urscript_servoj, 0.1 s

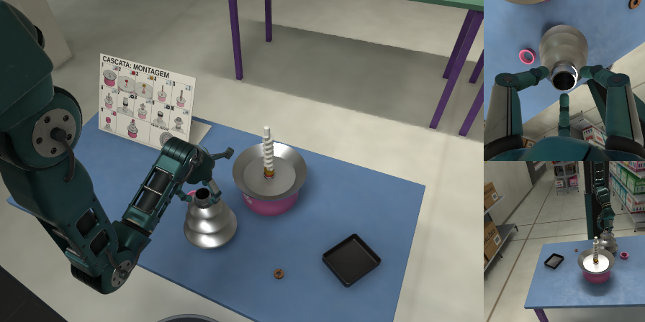R joints 4 -10 116 13 -69 160, 379 1 935, -1 -1 -100, -96 -27 1, 58, tips 0 -38 152, 32 19 152, -32 18 152. Torso joints 836. Camera -120 -413 1781, 57 32 -75, 42 -91 -7
servoj([0.0694, -0.1821, 2.0333, 0.2253, -1.2006, 2.7918])
rq_move(155)
set_thumb([0.000, -0.038, 0.152])
set_index([0.032, 0.019, 0.152])
set_middle([-0.032, 0.018, 0.152])
set_torso([0.836])

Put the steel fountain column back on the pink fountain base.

servoj([0.0725, -0.1892, 2.0203, 0.2294, -1.1794, 2.7833])
set_index([0.033, 0.019, 0.152])
